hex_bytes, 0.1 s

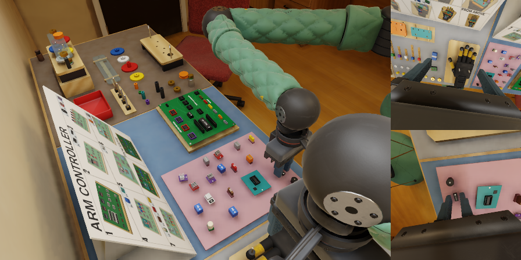R 190 606 447, 0 100 0, -80 1 -61, 20. L 120 395 136, 0 100 0, -46 0 89, 110. Camera 628, -4 71 71, 100 6 0

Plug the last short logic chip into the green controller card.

800800800800800800FFF800800800800800800000
